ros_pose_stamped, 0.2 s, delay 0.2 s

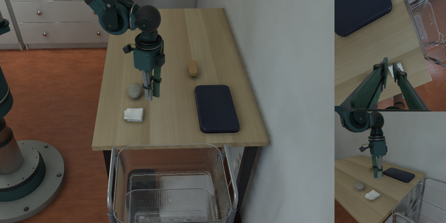R 742 400 115, 0 0 -100, 31 -95 0, 17. Camera 1450 -285 940, -49 54 -68, 74 68 1
pose: {position: {x: 0.7416, y: 0.3997, z: 0.1152}, orientation: {x: 0.988, y: 0.156, z: 0.001, w: 0.000}}
gripper: {position: 0.0170}

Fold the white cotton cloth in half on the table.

pose: {position: {x: 0.7267, y: 0.3995, z: 0.1221}, orientation: {x: 0.926, y: 0.376, z: -0.002, w: 0.001}}
